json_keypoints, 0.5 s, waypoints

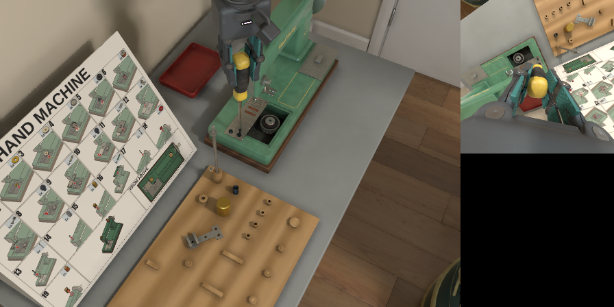R 891 31 245, 0 0 -100, 82 57 0, 28. Base. Camera 727 605 840, 17 -54 -82, -96 -29 -1
{"arm": {"points": [891.6, 30.8, 365.1, 871.2, 17.6, 245.2, 910.7, 44.7, 245.1]}, "base": [0.0, 0.0, 0.000]}

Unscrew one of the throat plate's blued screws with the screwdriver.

{"arm": {"points": [889.8, 30.9, 368.2, 880.1, 35.5, 248.3, 898.7, 28.1, 248.2]}}
